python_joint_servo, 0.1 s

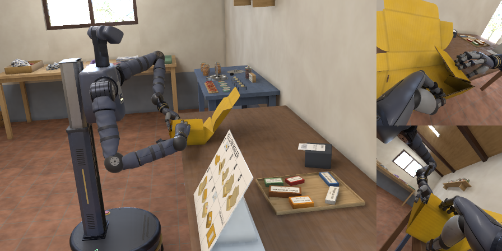R joints 4 29 -11 103 -66 66 102, 425 -85 844, 11 78 -61, 9 61 79, 85, tips 15 -2 125, 21 98 126, 5 99 126, -13 96 122, -28 96 107. L joints 106 41 -146 135 164 33 -9, 376 41 843, -17 -69 -70, -98 15 9, 0, tips 16 -37 124, 22 -48 125, 6 -51 125, -12 -52 121, -26 -51 109. Torso joints 631. Base. Camera 386 -2010 1517, 4 95 -31, 100 -6 -6
right.servo_j([0.073, 0.505, -0.200, 1.805, -1.151, 1.149, 1.773])
right.gripper.move(0.085)
right.move_thumb(0.015, -0.002, 0.125)
right.move_index(0.021, 0.098, 0.126)
right.move_middle(0.005, 0.099, 0.126)
right.move_ring(-0.013, 0.096, 0.122)
right.move_little(-0.028, 0.096, 0.107)
left.servo_j([1.844, 0.718, -2.555, 2.355, 2.854, 0.583, -0.155])
left.gripper.move(0.000)
left.move_thumb(0.016, -0.037, 0.124)
left.move_index(0.022, -0.048, 0.125)
left.move_middle(0.006, -0.051, 0.125)
left.move_ring(-0.012, -0.052, 0.121)
left.move_little(-0.026, -0.051, 0.109)
torso.move(0.631)
base.move(0.000, 0.000, 0.000)

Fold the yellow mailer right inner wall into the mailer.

right.servo_j([0.074, 0.511, -0.200, 1.803, -1.155, 1.149, 1.777])
right.gripper.move(0.069)
right.move_index(0.021, 0.094, 0.126)
right.move_middle(0.005, 0.091, 0.126)
right.move_little(-0.028, 0.097, 0.107)
left.servo_j([1.852, 0.717, -2.557, 2.354, 2.865, 0.569, -0.151])
left.gripper.move(0.001)
left.move_thumb(0.026, -0.079, 0.099)
left.move_index(0.018, -0.029, 0.115)
left.move_middle(0.005, -0.039, 0.120)
left.move_ring(-0.012, -0.048, 0.119)
left.move_little(-0.026, -0.049, 0.108)
